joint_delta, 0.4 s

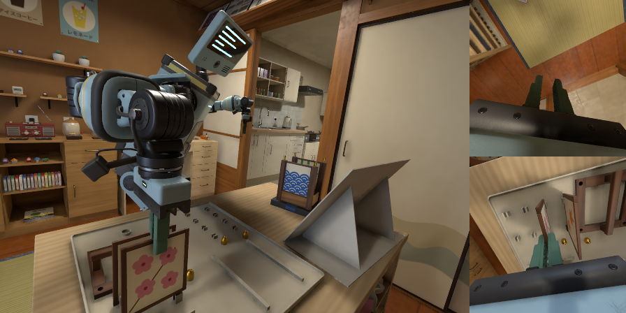R joints 125 117 -100 80 86 -87 -77, 166 -771 139, 0 -1 -100, -64 77 0, 4. L joints 114 86 -76 121 95 -99 35, 380 433 239, 0 0 -100, -1 100 0, 20. Torso joints 400. Base. Camera 265 -1092 360, 4 98 -19, 100 -2 9

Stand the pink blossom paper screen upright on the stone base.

R473483652560502363561496 L498499498499498502500500 T501 B500500500
